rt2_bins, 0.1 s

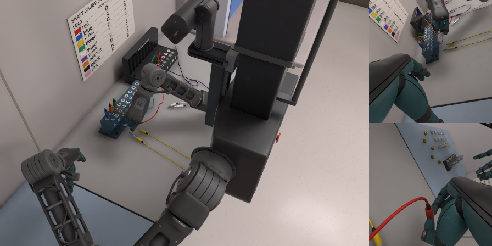R 436 -27 141, 39 9 -92, -23 97 0, 2, tips 18 34 106, 19 57 108, 6 45 63, -10 44 55. L 444 288 226, 0 0 -100, -34 94 0, 96, tips 15 12 123, 21 -106 124, 4 -106 125, -13 -107 122. Base. Camera -86 666 1148, 26 -60 -76, -90 -43 3

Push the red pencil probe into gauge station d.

0 130 124 133 127 136 116 255 128 128 128 128 128 128 128 128 128 128 128 128 128 128 128 128 128 128 0 128 128 128 128 128 128 128 128 128 128 128 128 128 128 128
